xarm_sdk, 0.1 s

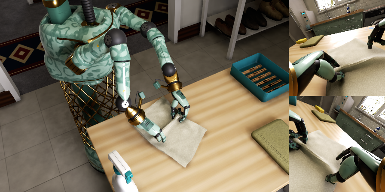R 420 -310 807, 11 21 -97, 90 -43 0, 35, tips 13 6 104, 13 71 105, 6 37 62. L 474 -196 791, -13 -47 -88, -96 28 -1, 8, tips 15 -25 104, 13 -55 105, 5 -36 61. Camera 591 -831 1626, -25 63 -73, 95 31 -6
right.set_servo_cartesian([420.3, -309.8, 806.5, 179.7, -13.8, 64.7])
right.set_gripper_position(371)
right.move_thumb(12.5, 6.3, 104.4)
right.move_index(12.8, 71.3, 105.0)
right.move_middle(5.6, 36.8, 62.2)
left.set_servo_cartesian([473.6, -196.2, 791.3, -179.5, -28.9, -106.7])
left.set_gripper_position(82)
left.move_thumb(14.7, -25.2, 103.8)
left.move_index(13.2, -54.6, 104.5)
left.move_middle(5.4, -36.5, 60.7)

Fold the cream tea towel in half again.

right.set_servo_cartesian([420.0, -310.2, 815.6, 179.8, -13.8, 64.7])
right.set_gripper_position(373)
right.move_thumb(12.8, 6.1, 104.5)
right.move_index(12.8, 71.1, 105.0)
left.set_servo_cartesian([472.7, -195.8, 787.6, -179.8, -28.7, -106.5])
left.set_gripper_position(99)
left.move_thumb(13.1, -23.3, 104.0)
left.move_index(12.6, -56.6, 105.4)
left.move_middle(5.3, -36.6, 60.6)
